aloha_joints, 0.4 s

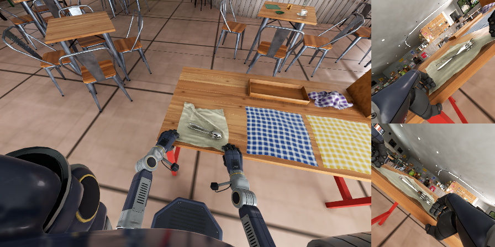R joints -17 -27 3 96 23 8 -21, 424 -122 -1, 63 13 -77, 75 15 64, 28, tips 15 25 125, 21 69 125, 4 69 125, -13 69 121, -28 71 110. L joints 26 -24 -18 103 38 -25 -52, 434 143 -1, 44 -9 -89, -87 19 -45, 45, tips 15 -19 124, 21 -77 125, 4 -80 125, -13 -75 122, -28 -78 110. Torso joints 589. Base. Head 12 54. Camera 101 15 661, 57 12 -81, 20 -98 0
[0.451, -0.421, -0.317, 1.805, 0.670, -0.442, -0.913, 0.47, 0.015, -0.019, 0.124, 0.021, -0.077, 0.125, 0.004, -0.080, 0.125, -0.013, -0.075, 0.122, -0.028, -0.078, 0.110, -0.303, -0.470, 0.044, 1.683, 0.406, 0.136, -0.366, 0.30, 0.015, 0.025, 0.125, 0.021, 0.069, 0.125, 0.004, 0.069, 0.125, -0.013, 0.069, 0.121, -0.028, 0.071, 0.110, 0.589, 0.000, 0.000, 0.000, 0.201, 0.949]

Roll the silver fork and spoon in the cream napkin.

[0.070, -0.456, -0.073, 1.732, 1.382, -0.207, -1.480, 0.35, 0.015, -0.023, 0.124, 0.021, -0.071, 0.125, 0.004, -0.073, 0.125, -0.013, -0.069, 0.122, -0.028, -0.071, 0.110, -0.303, -0.468, 0.046, 1.676, 0.408, 0.126, -0.365, 0.27, 0.015, 0.025, 0.125, 0.021, 0.068, 0.125, 0.004, 0.064, 0.124, -0.013, 0.069, 0.121, -0.028, 0.072, 0.110, 0.589, 0.000, 0.000, 0.000, 0.199, 0.949]
